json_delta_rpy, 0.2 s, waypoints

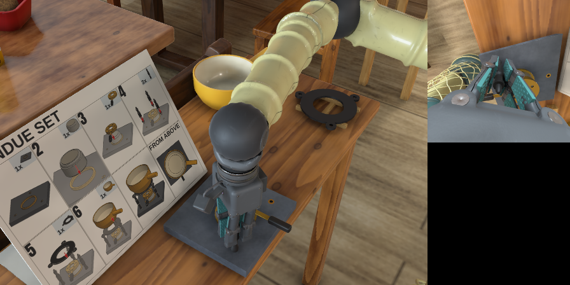R 503 362 79, 0 0 -100, 87 -49 0, 14. Camera 216 824 770, 44 -61 -66, -81 -58 0

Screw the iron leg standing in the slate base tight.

{"arm": {"position": {"x": 0.1, "y": 0.1, "z": -0.1}, "rotation": {"roll": -0.2, "pitch": -0.2, "yaw": -25.0}, "grip": 0.00}}
